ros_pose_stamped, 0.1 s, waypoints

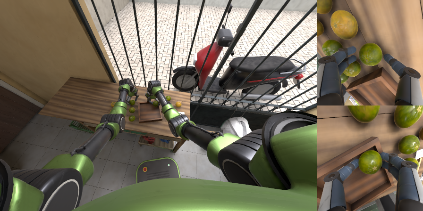R 633 -59 43, -10 -29 -95, -33 -89 31, 46, tips 0 -32 145, 12 30 146, -12 32 146. L 686 151 34, -20 24 -95, 60 -74 -31, 64, tips 0 41 145, 12 -40 147, -12 -40 146. Base. Camera 105 -10 845, 53 -8 -85, -15 -99 0
right_pose: {position: {x: 0.6326, y: -0.0593, z: 0.0434}, orientation: {x: 0.972, y: -0.175, z: -0.025, w: 0.155}}
right_gripper: {position: 0.0460}
right_thumb: {thumb_x: 0.0000, thumb_y: -0.0320, thumb_z: 0.1451}
right_index: {index_x: 0.0115, index_y: 0.0304, index_z: 0.1461}
right_middle: {middle_x: -0.0115, middle_y: 0.0318, middle_z: 0.1465}
left_pose: {position: {x: 0.6859, y: 0.1511, z: 0.0345}, orientation: {x: -0.930, y: -0.332, z: 0.052, w: 0.148}}
left_gripper: {position: 0.0639}
left_thumb: {thumb_x: 0.0000, thumb_y: 0.0411, thumb_z: 0.1450}
left_index: {index_x: 0.0115, index_y: -0.0400, index_z: 0.1466}
left_middle: {middle_x: -0.0115, middle_y: -0.0399, middle_z: 0.1463}
base: {forward: 0.0000, left: 0.0000, turn_left: 0.000}

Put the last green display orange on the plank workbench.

right_pose: {position: {x: 0.6377, y: -0.0823, z: 0.0874}, orientation: {x: 0.971, y: -0.179, z: -0.025, w: 0.154}}
right_gripper: {position: 0.0315}
right_thumb: {thumb_x: 0.0000, thumb_y: -0.0239, thumb_z: 0.1439}
right_index: {index_x: 0.0115, index_y: 0.0257, index_z: 0.1453}
right_middle: {middle_x: -0.0115, middle_y: 0.0250, middle_z: 0.1454}
left_pose: {position: {x: 0.6786, y: 0.1552, z: 0.1120}, orientation: {x: -0.931, y: -0.331, z: 0.049, w: 0.149}}
left_gripper: {position: 0.0638}
left_thumb: {thumb_x: 0.0000, thumb_y: 0.0413, thumb_z: 0.1450}
left_index: {index_x: 0.0115, index_y: -0.0404, index_z: 0.1466}
left_middle: {middle_x: -0.0115, middle_y: -0.0401, middle_z: 0.1463}
base: {forward: 0.0004, left: -0.0002, turn_left: 0.001}
